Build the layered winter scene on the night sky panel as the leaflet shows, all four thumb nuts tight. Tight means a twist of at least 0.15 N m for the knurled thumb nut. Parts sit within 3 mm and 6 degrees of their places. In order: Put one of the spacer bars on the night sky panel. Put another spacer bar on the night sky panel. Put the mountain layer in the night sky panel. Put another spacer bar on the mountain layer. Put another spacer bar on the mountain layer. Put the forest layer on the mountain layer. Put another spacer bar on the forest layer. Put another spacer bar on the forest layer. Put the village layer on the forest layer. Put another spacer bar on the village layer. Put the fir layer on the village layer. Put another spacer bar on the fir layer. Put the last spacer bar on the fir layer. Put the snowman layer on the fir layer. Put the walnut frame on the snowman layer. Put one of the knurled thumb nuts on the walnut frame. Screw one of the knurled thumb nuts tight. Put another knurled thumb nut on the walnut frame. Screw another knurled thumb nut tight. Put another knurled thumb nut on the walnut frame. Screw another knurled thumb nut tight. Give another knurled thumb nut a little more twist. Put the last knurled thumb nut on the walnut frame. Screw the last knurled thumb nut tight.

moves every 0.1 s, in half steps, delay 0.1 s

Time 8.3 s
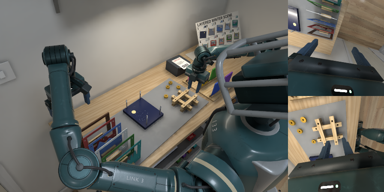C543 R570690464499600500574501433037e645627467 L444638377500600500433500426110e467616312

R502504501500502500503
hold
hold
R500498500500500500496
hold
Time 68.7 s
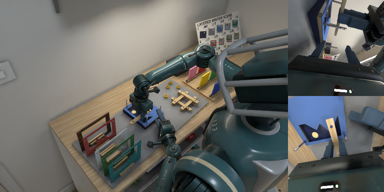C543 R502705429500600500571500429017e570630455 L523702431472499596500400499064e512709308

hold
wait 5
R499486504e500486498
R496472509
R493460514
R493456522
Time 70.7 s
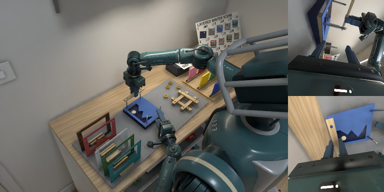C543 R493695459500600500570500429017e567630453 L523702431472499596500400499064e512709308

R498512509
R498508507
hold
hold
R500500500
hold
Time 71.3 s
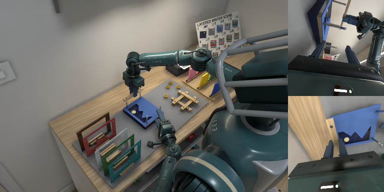C543 R492697461500600500571500429017e566632451 L523702431472499596500400499064e512709308

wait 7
R500502500
R500506500
R500510500
R500510500
R500510500
R500512500
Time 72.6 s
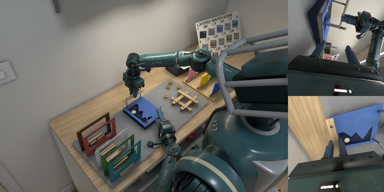C543 R492699461499600500571501429017e566633451 L523702431472499596500400499064e512709308

R500512500
R500512500
R500512500
R500510500
R500510500
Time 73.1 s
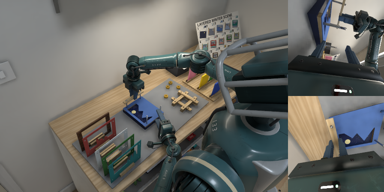C543 R492702461500600500571500429017e565635451 L523702431472499596500400499064e512709308

R500512500
R502512500
R502510500
R500510500
R500512500
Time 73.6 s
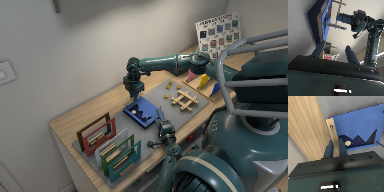C543 R492705461500600500571500429017e565637451 L523702431472499596500400499064e512709308

R500510500
R500510500
R500510500
R500512500
R500512500
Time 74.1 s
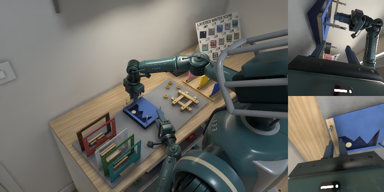C543 R492708461500600500571500429017e565638451 L523702431472499596500400499064e512709308

R500510500
R498510500
R498510500
R500510500
R500508500
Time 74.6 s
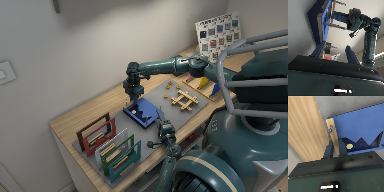C543 R492711461500600500571500429017e564640450 L523702431472499596500400499064e512709308

hold
hold
hold
R500498500500500500517
hold
hold
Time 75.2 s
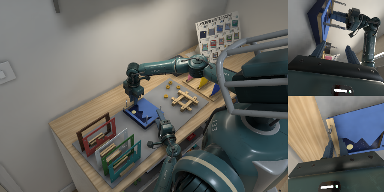C543 R492712461500600500571501429024e564641450 L523702431472499596500400499064e512709308

hold
hold
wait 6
R500486500
R502466500
R502446500
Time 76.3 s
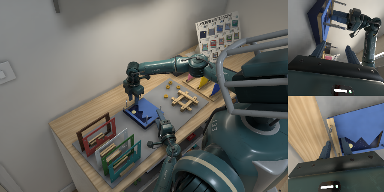C543 R492710461500600500571501429034e564640450 L523702431472499596500400499064e512709308

R500432500
R506428500500496500500
R517434502500490500500
R533460506500480500500
R546490511500472498500
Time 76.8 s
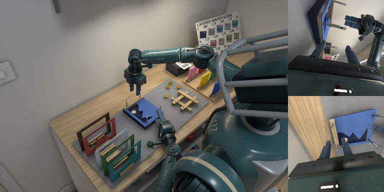C543 R494692461499600501574501433034e568630454 L523702431472499596500400499064e512709308

R552504512500470498500e549486533 L500500500
R552504510500470500500
R551504508500470500500
R552504510500470498500
R552504510500470498500
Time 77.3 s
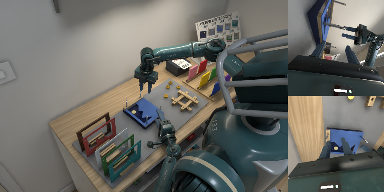C543 R509693464499600501590501457034e582627463 L523702431472499596500400499064e512709308

R552504510500470500500
R552504510498470500500
R551504508498470499500
R552502510500468500500
R552502510500468500500
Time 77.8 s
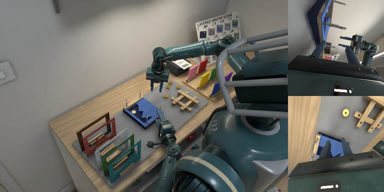C543 R524694467499600500599501486034e596627469 L523702431472499596500400499064e512709308

R552504510500470498500
R550506510500472498500
R552506510500470500500
R552504510500470500500
R552504510500470500500
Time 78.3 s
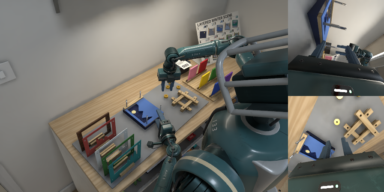C543 R538695470499600500599501516034e611627472 L523702431472499596500400499064e512709308

R552504510500470500500
R552504510500470498500e551498499
R554504509500470498500e547498497
R552504510500470500500
R552502510500470500500
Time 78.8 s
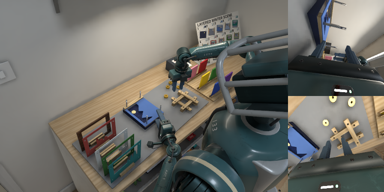C543 R553696473499600500590501544034e625628472 L523702431472499596500400499064e512709308

R552502512500470500500
R552506512500470500500
R550520510500470498500
R543540508500474498500
R526558504500484500500
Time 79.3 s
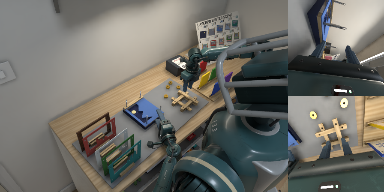C543 R567700476499600500574501568034e640631470 L523702431472499596500400499064e512709308

R511564503
R504550501500498500500
R502534500
R500520500e492498502
R498512500
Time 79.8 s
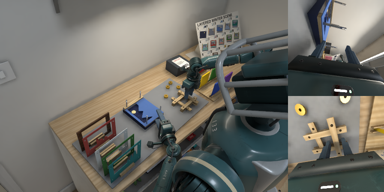C543 R570713476499600499570501572034e641635469 L523702431472499596500400499064e512709308

hold
hold
R500500500500500500495
hold
hold
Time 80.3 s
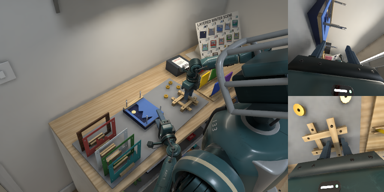C543 R570714476499600499570501571029e640635470 L523702431472499596500400499064e512709308

R500500500500500500495
hold
R500500500500500500495
hold
R500500500500500500495
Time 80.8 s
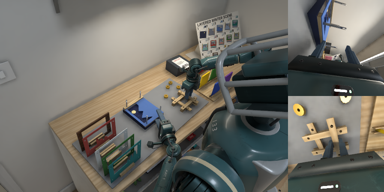C543 R570714476499600499570501571019e640635470 L523702431472499596500400499064e512709308

hold
hold
hold
R500500500500500500495
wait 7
L499484502
L497464505500500500460
L495444505
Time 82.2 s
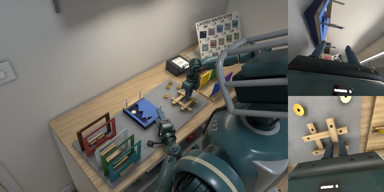C543 R570714476499600499570501571017e640635470 L523699431472499596500400499064e512709308

L494430508
L492418510500502502500e458478537
L493416514501506504500
L494414516500508508500
L494414518500510510500
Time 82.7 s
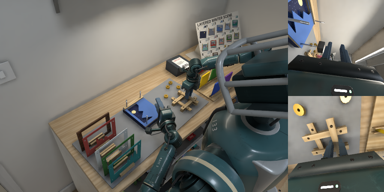C543 R570714476499600499570501571017e640635470 L521678434475499597503400499024e503704317

L496412516501512514500
L492416510502514518500
L482430494501518520500
L473448476502518524500
L467464461504518526500
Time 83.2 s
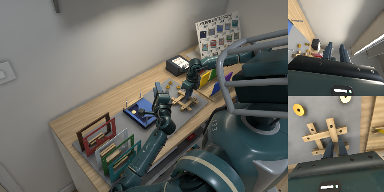C543 R570714476499600499570501571017e640635470 L518657435489495599519402497024e487690325

L464476453504518526500
L460486448504518526500
L459492442502518526500
L458498438502518524500
L455502437504518524500
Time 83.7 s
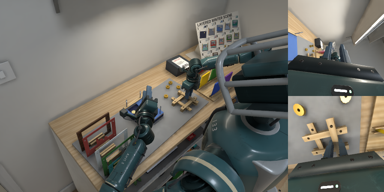C543 R570714476499600499570501571017e640635470 L507652421508491599542410489024e473673302

L453504437504518526500
L453502436505518528500
L457502435504518526500
L457504435502518526500
L455506435502518526500
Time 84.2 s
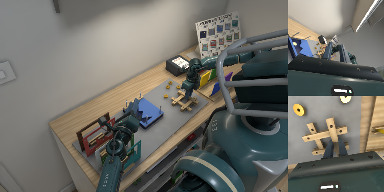C543 R570714476499600499570501571017e640635470 L494653403526492596560423477024e476661276

L455506435504518526500
L455504437504518526500
L456504439504518526500
L458506438504518526500
L460508438504518526500
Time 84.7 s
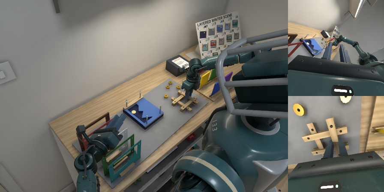C543 R570714476499600499570501571017e640635470 L482654384544498590572441464024e481651264

L463512441504518526500
L466516445502516526500
L468518446501516527500
L473520449501516527500
L476524454501516527500
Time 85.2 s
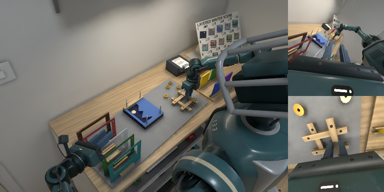C543 R570714476499600499570501571017e640635470 L472658368556510582578461451024e483645261

L481528457501516527500
L488532460499516527500
L493536463497514528500
L496538468497514528500
L501542471497514530500
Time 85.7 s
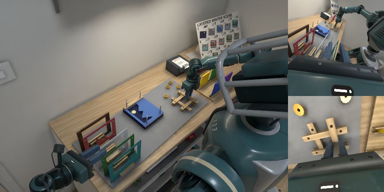C543 R570714476499600499570501571017e640635470 L468666357563527573578480440024e483644260

L503544472497514530500
L503548472497512528500
L501562473496510526500
L501576479495510522500
L501580487497506513500
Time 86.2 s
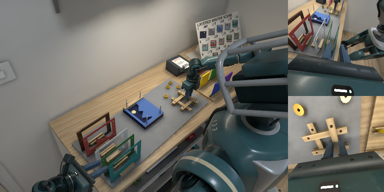C543 R570714476499600499570501571017e640635470 L469681349561545565573499432024e484641258

L499576496499502504500
L500562500
L500544500
L500522500
hold
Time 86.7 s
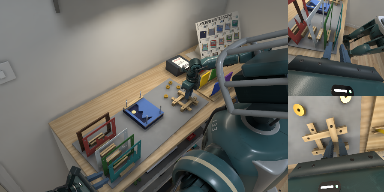C543 R569714476499600499570501571017e640635470 L469698348561548563572501430024e483648260

L500500500
hold
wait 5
L506504507
L512510514
L517516520
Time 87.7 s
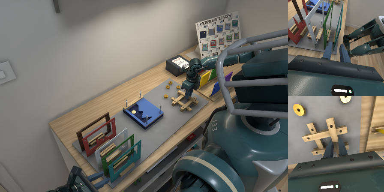C543 R570714476499600499570501571017e640635470 L470699349561548563572500430024e483648260

L522518523
L520516522
L515512517
L508506508
L502502501
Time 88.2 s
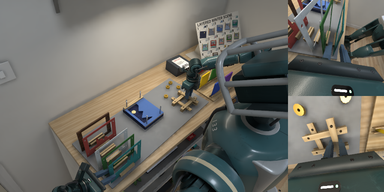C543 R570714476499600499570501571017e640635470 L474703354561548563572500430024e483652262

hold
L500500500500502500476
hold
hold
hold
